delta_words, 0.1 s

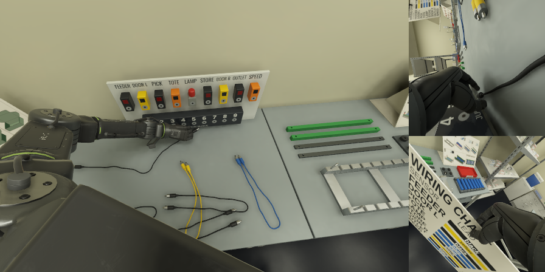R 759 261 -139, -16 98 -10, 80 19 56, 0, tips 12 33 104, 17 43 105, 3 43 104, -11 40 102, -23 41 92. L -77 664 487, 32 67 67, -91 3 41, 14, tips 12 -21 105, 13 -58 105, 6 -37 62, -8 -34 56, -18 -33 50. Base. Head 23 54. Camera 1533, 0 81 58, 100 0 0

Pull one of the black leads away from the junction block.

R up 1 near 1t499529484i498479488m501494497r502494497l500500500 L down 8 away 1 tipaway 0 close 1t500500500i500500500m500500500r500500500l500500499 B500500500
